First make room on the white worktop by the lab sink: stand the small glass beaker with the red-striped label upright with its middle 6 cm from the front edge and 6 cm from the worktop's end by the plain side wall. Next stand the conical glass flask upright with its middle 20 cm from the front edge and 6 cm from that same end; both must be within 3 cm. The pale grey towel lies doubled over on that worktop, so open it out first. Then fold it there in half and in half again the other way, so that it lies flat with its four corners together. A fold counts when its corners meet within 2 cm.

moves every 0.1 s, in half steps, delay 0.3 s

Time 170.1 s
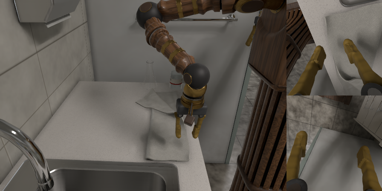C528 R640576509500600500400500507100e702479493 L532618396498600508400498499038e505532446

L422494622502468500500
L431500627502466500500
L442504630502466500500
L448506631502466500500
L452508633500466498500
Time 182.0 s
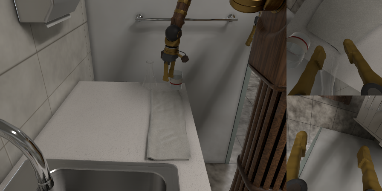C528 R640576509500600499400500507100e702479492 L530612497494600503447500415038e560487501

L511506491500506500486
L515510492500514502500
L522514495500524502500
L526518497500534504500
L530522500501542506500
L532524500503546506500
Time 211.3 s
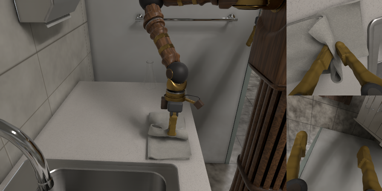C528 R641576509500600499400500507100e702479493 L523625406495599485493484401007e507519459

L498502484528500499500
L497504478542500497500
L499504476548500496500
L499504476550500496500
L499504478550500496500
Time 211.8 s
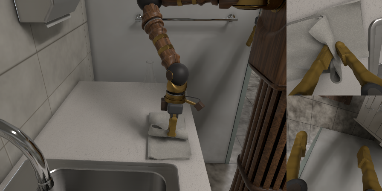C528 R641576509500600499400500507100e702479493 L523626405495600493493493401007e505519455

L498508480550500496500
L498510480550500496500
L498512482550500496500
L496514482550500496490
L496516484550500498500
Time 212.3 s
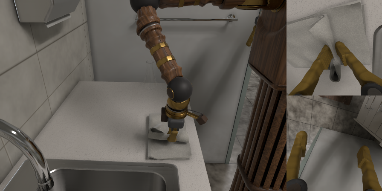C528 R641576509500600499400500507100e702479493 L523627401498596527493527404006e500518427

L496518482550500498500
L496518482548500498500
L498516484542500497500
L499512488530500498500
hold
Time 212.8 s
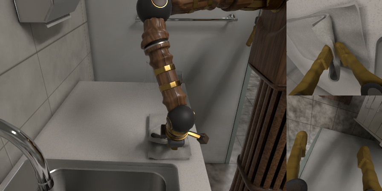C528 R641576509500600499400500507100e702479493 L523629398500583556494556417004e506521399

hold
hold
hold
hold
hold
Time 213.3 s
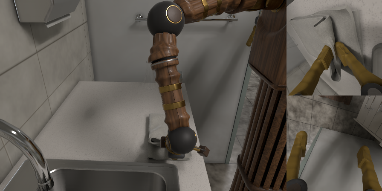C528 R641576509500600499400500507100e702479493 L523631396501571571495571430004e512528387

L496502497
L494500497
hold
hold
hold
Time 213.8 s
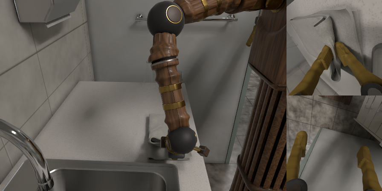C528 R641576509500600499400500507100e702479493 L523631396501571571495571430004e512528387

L498502496
hold
L497502494
L496502486502500500500
L495502476504500500500
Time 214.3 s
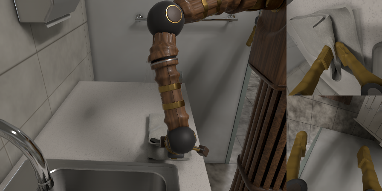C528 R641576509500600499400500507100e702479493 L523631396501571571495571430004e512527387

L496502470506500499500
L496504466508500501500
L496504464508500501500
L496504466
L495502474
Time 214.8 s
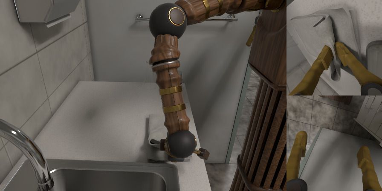C528 R641576509500600499400500507100e702479493 L522631393502569572495572431004e514529386

L496502484
L497502492502500500500
hold
hold
hold
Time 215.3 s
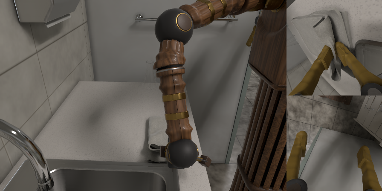C528 R641576509500600499400500507100e702479493 L522632389502567574495574433004e517531382

L495500495500500500514
L495498493
L497496488
L496494484
L497486476
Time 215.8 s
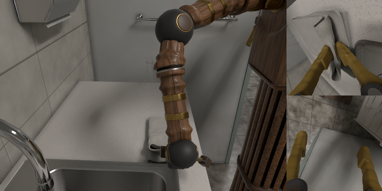C528 R641576509500600499400500507100e702479493 L522632389502567574495574433011e517532381

L496476470
L499466472488500501500
L502460480476500503500
L503458492468500504500
L508462497468500502500
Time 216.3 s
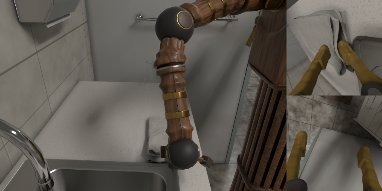C528 R641576509500600499400500507100e702479493 L522629386502567574495574433018e517530381

L506476497478500501500
L503488496
L500498496496500500500
L498500496
hold
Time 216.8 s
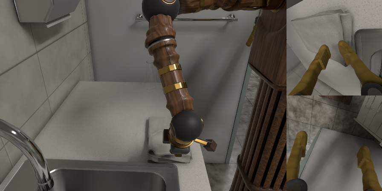C528 R641576509500600499400500507100e702479493 L523621384501580560494560420018e509519390

hold
L494504501490500501529
L490506501480500502500
L487510506466500504500
L487510506458500503500
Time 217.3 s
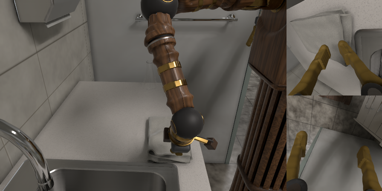C528 R641576509500600499400500507100e702479493 L524621384501581559494559419019e509519392

L487512508454500504500
L488514503452500504500
L490516503454500504500
L490520501454500504500
L492526499456500503500
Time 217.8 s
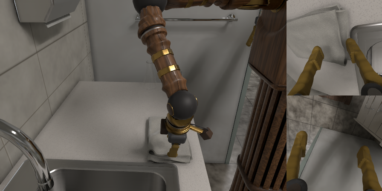C528 R641576509500600500400500507100e702479493 L521622386499593537493536407047e503516405

L494530497460500503500
L498524496472500501500
hold
hold
hold
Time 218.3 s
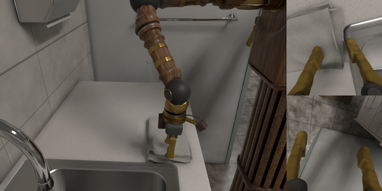C528 R641576509500600500400500507100e702479493 L520627386496600506492506400047e500517423

L498502498
hold
L498508496
L496520497
L496530497
L496534497
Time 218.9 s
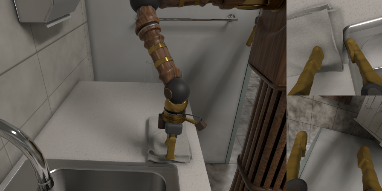C528 R641576509500600499400500507100e702479493 L520628387496600502492502400047e500517426

L498528500
L499518506
L499510512500498500486
L498506516
L498504518500500500471
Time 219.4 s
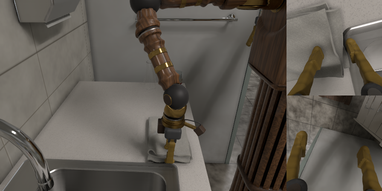C528 R641576509500600499400500507100e702479493 L519633386496600502492502400047e501518420

L500504516
L499506512500500500490
L499506510502500500491
L499506506502500500495
hold
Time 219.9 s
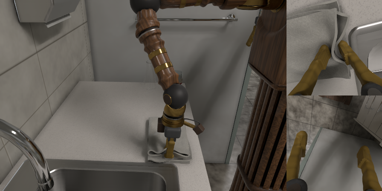C528 R641576509500600499400500507100e702479493 L520634390496600502493502400017e500518422

L499498504
L499486506
L499474510
L500464516
L500468514
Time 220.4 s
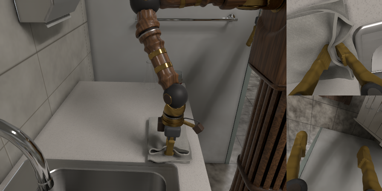C528 R641576509500600500400500507100e702479493 L520634392496600503493502400005e500518423

L499480508
hold
hold
L500500496
hold
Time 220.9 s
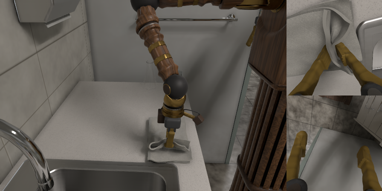C528 R641576509500600499400500507100e702479493 L520628395496600503493502400005e500518434

hold
hold
hold
hold
hold
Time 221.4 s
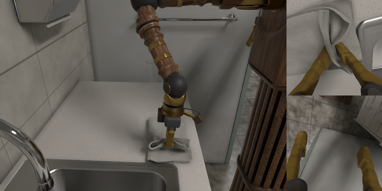C528 R641576509500600499400500507100e702479493 L520628395496600503492502400005e501518434

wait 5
L503488506506500499500
L508476513514500498500
L510474513526500497500
L509482507536500498500
L506496497544500497500
L502506488548500496500
L500518482550500496500
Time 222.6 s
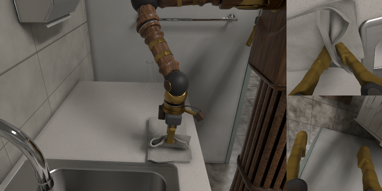C528 R641576509500600499400500507100e702479493 L521625396496600507492506400005e501518436

L497524478550500496490
L495528476550500496500
L495528474546500496500
L497520478532500498500
hold
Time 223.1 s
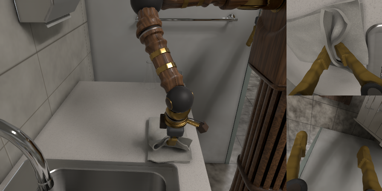C528 R641576509500600499400500507100e702479493 L522626395499592540493539408005e502517411

hold
hold
hold
hold
hold
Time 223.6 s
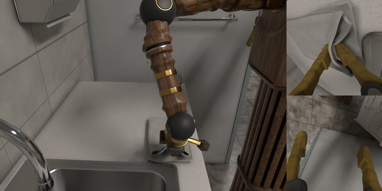C528 R641576509500600499400500507100e702479493 L522629392501582557494557418004e508522394

hold
hold
hold
L498502496e484498536
Le480512553
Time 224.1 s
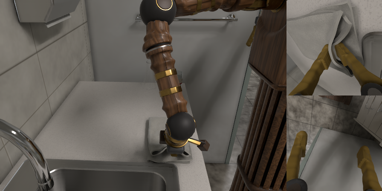C528 R641576509500600499400500507100e702479493 L522629392501582557494557418004e508522394

Le479516559
Le480520563
Le482520563
Le483520561
L496500497e485518558
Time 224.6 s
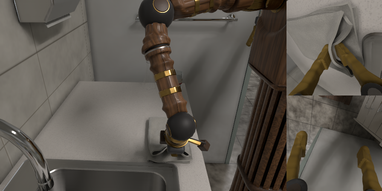C528 R641576509500600500400500507100e702479493 L522629392501582558494557418004e507524397

Le487518556
Le487514558
Le489514556
Le490512552
Le492510547
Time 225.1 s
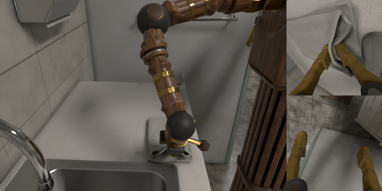C528 R641576509500600500400500507100e702479493 L522629392501582558494558418004e506530404

L498500496e492508547
L496490502492500501500e483482559
L495478509480502498500
L496462517468502498500
L499450522459504495500
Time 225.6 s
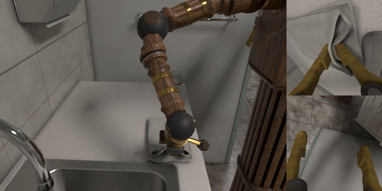C528 R641576509500600500400500507100e702479493 L522629392501582557494557418004e506535409

L499444524455504494500
L499444526453504494500
L499446528453502494500
L502446530453500494500
L502444530451500494500e524358598
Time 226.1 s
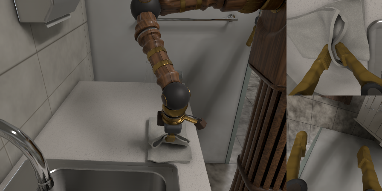C528 R641576509500600500400500507100e702479493 L521621396503593536493536407004e501523423

L502444532451500494500
L502444534451500494500
L502444534451498494500
L502446536449498494500
L503448540449498494500
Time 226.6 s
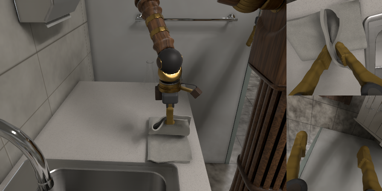C528 R641576509500600500400500507100e702479493 L521610403507600502493503400004e502499441

L502444552449500496500
L502440568450500500500
L503440588450502504500e574424563
L505442602450502506500e568444560
L508450614457504507500e564464561
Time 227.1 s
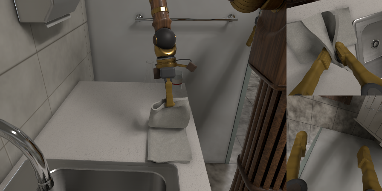C528 R641576509500600500400500507100e702479493 L522600411510595471494472404004e512480455

L507460622465504508500e556482560
L510474630475504509500e546500559
L511488636485506510500e537512558
L511506638495506509500
L509522636501506506500
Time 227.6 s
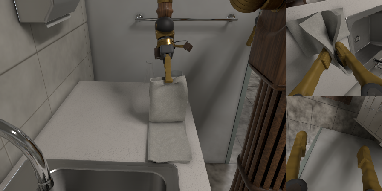C528 R641576509500600500400500507100e702479493 L522588435504580440494441420004e525469468

L508542632507504505500
L506558628513504504500e514572561
L504568616523504503500e508570551
L505572602532504502500e503562538
L503572586540502501500
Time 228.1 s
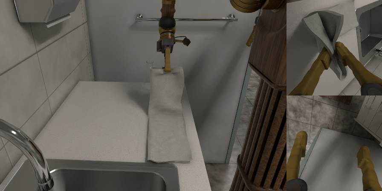C528 R641576509500600500400500507100e702479493 L524591464497578438495438422004e532472478

L501574574546502500500
L500574566550502500500
L499574561550502500500
L501572554544502501500
L502570546538502499500
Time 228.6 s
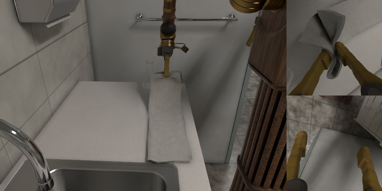C528 R641576509500600500400500507100e702479492 L526605484495590456494456410004e532481484

L501572540532502500500
L502574536528500499500
L502570532524500499500
L503560528522500497500
L502540518
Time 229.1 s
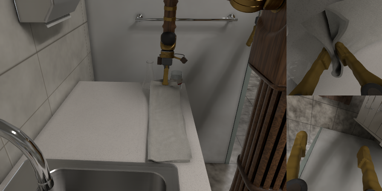C528 R641576509500600500400500507100e702479493 L526620495495598482493482402004e534490489

L503522508
hold
hold
hold
hold
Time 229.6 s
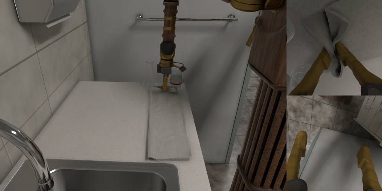C528 R641576509500600500400500507100e702479493 L526630500496600493493493401004e535500493

hold
L501498496
L503496496
hold
hold
L501498496
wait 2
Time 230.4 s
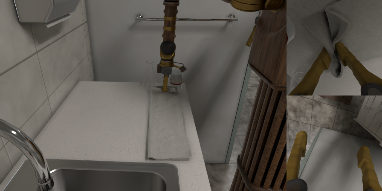C528 R641576509500600499400500507100e702479493 L527630500496600493493493401004e535500493

L502500502502500502520
L503500508
L504502516506500499500
L503502522510500499500
L503502524510500499500
L503500524
